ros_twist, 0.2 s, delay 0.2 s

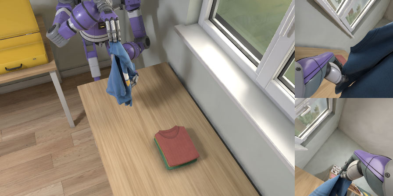R 616 -69 1350, 71 -7 -70, 69 -7 72, 0, tips 14 45 124, 22 50 126, 3 52 127, -13 47 121. L 593 -22 1002, 75 -59 -31, -62 -79 0, 0, tips 16 -38 125, 21 -52 126, 7 -50 125, -12 -47 122. Base. Camera 1459 -315 2013, -57 27 -77, 40 92 3

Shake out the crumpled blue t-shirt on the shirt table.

right_twist: {linear: {x: -0.002, y: -0.019, z: -0.008}, angular: {x: 0.00, y: 0.00, z: 0.02}}
right_gripper: {position: 0.000}
right_thumb: {thumb_x: 0.000, thumb_y: 0.000, thumb_z: 0.000}
right_index: {index_x: 0.000, index_y: 0.000, index_z: 0.000}
right_middle: {middle_x: 0.000, middle_y: 0.000, middle_z: 0.000}
right_ring: {ring_x: 0.000, ring_y: 0.000, ring_z: 0.000}
left_twist: {linear: {x: 0.000, y: 0.000, z: 0.000}, angular: {x: 0.00, y: 0.00, z: 0.00}}
left_gripper: {position: 0.000}
left_thumb: {thumb_x: 0.000, thumb_y: 0.000, thumb_z: 0.000}
left_index: {index_x: 0.000, index_y: 0.000, index_z: 0.000}
left_middle: {middle_x: 0.000, middle_y: 0.000, middle_z: 0.000}
left_ring: {ring_x: 0.000, ring_y: 0.000, ring_z: 0.000}
cmd_vel: {linear: {x: 0.000, y: 0.000}, angular: {z: 0.00}}
